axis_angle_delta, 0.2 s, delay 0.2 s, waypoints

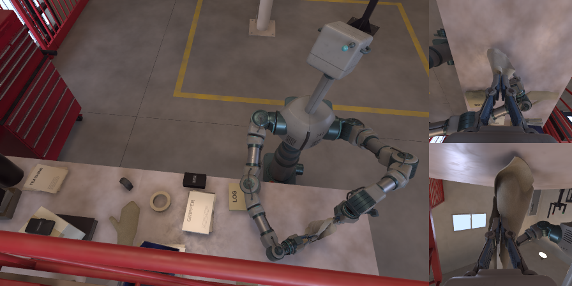R 577 61 414, -47 86 -22, -86 -50 -12, 2. L 553 101 610, 0 0 -100, 100 0 0, 2. Base. Camera 940 -355 1727, -53 -7 -84, -12 99 -1

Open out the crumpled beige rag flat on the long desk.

right position: 0.5 -1.2 1.3; rotation: -0.91 -0.19 -0.37 4.8; gripper: 0.1
left position: 0.7 0.5 0.7; rotation: -0.19 0.04 -0.98 0.7; gripper: 0.0
base: 0.0 0.0 0.0
